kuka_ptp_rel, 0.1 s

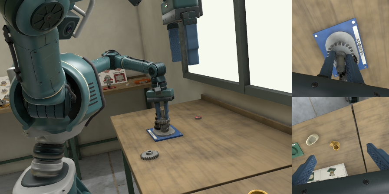R joints -13 125 42 103 -50 104 -145, 354 -325 376, 0 0 -100, 0 100 0, 110. L joints 103 61 -111 118 91 -79 117, 398 260 87, 0 0 -100, -88 47 0, 25. Torso joints 407. Base. Camera 195 -880 420, 12 97 -20, 98 -15 -14

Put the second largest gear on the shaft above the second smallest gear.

L: PTP_REL {A1 0.13, A2 -0.10, A3 0.04, A4 0.03, A5 0.05, A6 -0.26, A7 0.16}
L: GRIP(38.8)
